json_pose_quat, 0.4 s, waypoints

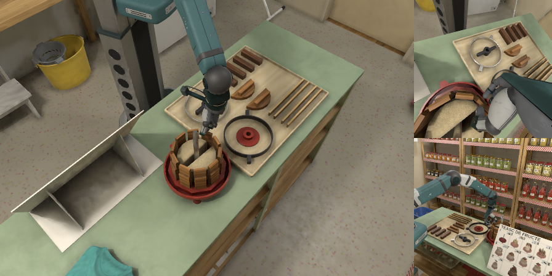R 483 -455 149, -5 -56 -82, -1 83 -57, 13, tips 17 27 106, 17 67 107, 7 44 73. Base. Camera 720 -993 992, -22 52 -83, 92 39 0
{"arm": {"position": [0.483, -0.455, 0.149], "rotation": [0.027, -0.004, -0.955, 0.296], "gripper": 0.013, "thumb": [0.017, 0.027, 0.106], "index": [0.017, 0.067, 0.107], "middle": [0.007, 0.044, 0.073]}, "base": [0.000, 0.000, 0.000]}

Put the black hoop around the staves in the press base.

{"arm": {"position": [0.484, -0.455, 0.251], "thumb": [0.017, 0.027, 0.107], "middle": [0.007, 0.044, 0.074]}}
